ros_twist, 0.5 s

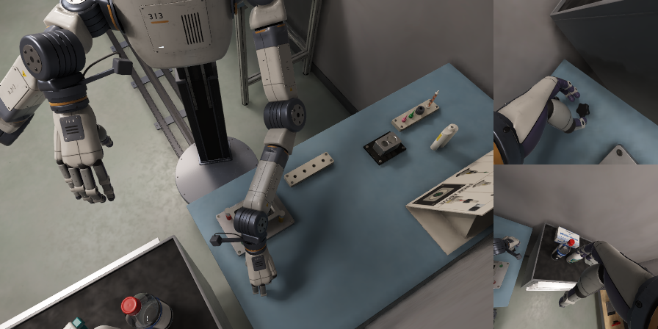R 544 -155 551, 0 0 -100, 100 0 0, 96, tips 15 -12 123, 21 106 124, 4 106 125, -13 107 122, -28 104 102. L 696 102 48, 0 1 -100, -100 -7 0, 44, tips 15 -17 125, 24 -77 125, 6 -76 126, -10 -40 66, -22 -39 59. Base. Camera 907 81 1156, -47 4 -88, 15 99 -4

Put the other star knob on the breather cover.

right_twist: {linear: {x: 0.000, y: 0.000, z: 0.000}, angular: {x: 0.00, y: 0.00, z: 0.00}}
right_gripper: {position: 0.096}
right_thumb: {thumb_x: 0.000, thumb_y: 0.000, thumb_z: 0.000}
right_index: {index_x: 0.000, index_y: 0.000, index_z: 0.000}
right_middle: {middle_x: 0.000, middle_y: 0.000, middle_z: 0.000}
right_ring: {ring_x: 0.000, ring_y: 0.000, ring_z: 0.000}
right_little: {little_x: 0.000, little_y: 0.000, little_z: 0.000}
left_twist: {linear: {x: -0.002, y: 0.002, z: -0.019}, angular: {x: 0.00, y: 0.00, z: 0.07}}
left_gripper: {position: 0.044}
left_thumb: {thumb_x: 0.000, thumb_y: 0.000, thumb_z: 0.000}
left_index: {index_x: 0.000, index_y: 0.000, index_z: 0.000}
left_middle: {middle_x: 0.000, middle_y: 0.000, middle_z: 0.000}
left_ring: {ring_x: 0.000, ring_y: 0.000, ring_z: 0.000}
left_little: {little_x: 0.000, little_y: 0.000, little_z: 0.000}
cmd_vel: {linear: {x: 0.000, y: 0.000}, angular: {z: 0.000}}
